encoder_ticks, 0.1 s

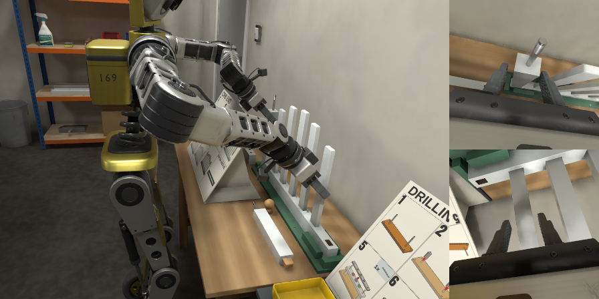R joints 58 89 -82 121 -144 37 60, 453 -381 170, 71 1 -71, -1 100 0, 48. L joints 83 16 -95 117 -143 96 101, 447 0 231, 70 0 -71, 0 -100 0, 56. Torso joints 477. Base. Camera 43 -1019 588, 22 88 -41, 98 -21 5
2704,3057,1113,3423,404,2471,2730,48,2996,2230,963,3380,423,3136,3196,56,477,0,0,2048

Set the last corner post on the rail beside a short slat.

2702,3065,1112,3434,399,2470,2736,48,3000,2230,969,3382,429,3140,3194,56,477,0,0,2048
